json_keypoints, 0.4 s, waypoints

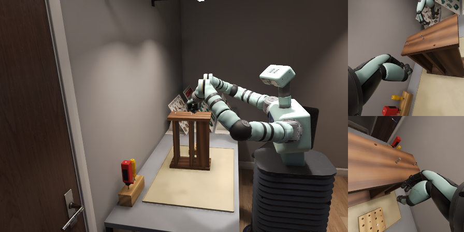R 559 -128 362, -1 -1 -100, 81 59 -1, 20, tips 13 23 105, 20 56 105, 5 56 105. L 548 163 407, 4 -3 -100, -77 64 -6, 0, tips 29 -54 86, 17 -35 53, 5 -33 53. Base. Camera 362 1445 821, 21 -93 -31, -98 -21 -4
{"right": {"points": [560.5, -127.7, 482.1, 543.1, -140.1, 362.3, 575.7, -116.6, 361.9], "thumb": [12.7, 23.2, 104.7], "index": [20.3, 55.9, 105.1], "middle": [5.0, 56.1, 105.3]}, "left": {"points": [542.3, 166.8, 527.2, 539.9, 169.1, 406.8, 555.2, 156.3, 407.9], "thumb": [28.7, -54.1, 86.0], "index": [16.9, -35.2, 53.4], "middle": [4.6, -33.5, 53.4]}, "base": [0.0, 0.0, 0.000]}

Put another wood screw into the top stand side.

{"right": {"points": [534.7, -190.6, 353.2, 518.6, -200.2, 232.9, 554.8, -181.7, 233.5], "thumb": [12.7, 24.0, 104.5], "index": [20.3, 56.4, 105.0], "middle": [5.5, 56.4, 105.5]}, "left": {"points": [542.9, 167.4, 526.8, 540.5, 169.8, 406.4, 555.8, 157.0, 407.5], "thumb": [28.7, -54.5, 85.9], "index": [17.4, -35.4, 53.9], "middle": [4.6, -33.5, 53.3]}}
